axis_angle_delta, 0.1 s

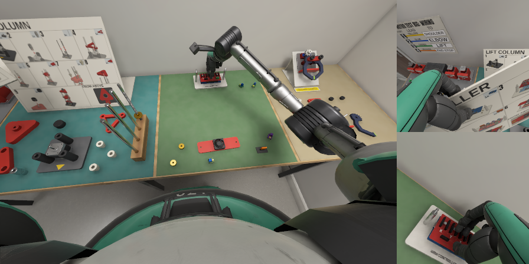R 640 -123 905, 2 1 -100, 100 2 2, 16, tips 15 31 124, 24 62 126, 6 63 125, -10 40 66, -22 39 60. L 343 626 1323, 7 -27 -96, -79 -60 11, 0, tips 15 -35 124, 21 -47 125, 5 -48 123, -12 -48 122, -28 -49 109. Base. Head -6 56. Camera 108 -7 1312, 48 -6 -87, -10 -99 1

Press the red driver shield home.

right position: 0.0 0.0 0.3; rotation: -0.35 0.94 -0.01 0.2; gripper: 1.7; thumb: 0.0 0.0 0.0; index: 0.1 0.2 0.0; middle: 0.0 0.0 0.0; ring: 0.0 0.0 0.0; little: 0.0 0.0 0.0
left position: 0.0 0.0 0.1; gripper: 0.0; thumb: 0.3 -2.2 -0.8; index: -0.2 1.9 -1.0; middle: 0.0 0.4 -0.2; ring: 0.0 0.1 -0.1; little: 0.0 -0.1 0.0
base: 0.0 0.0 0.0
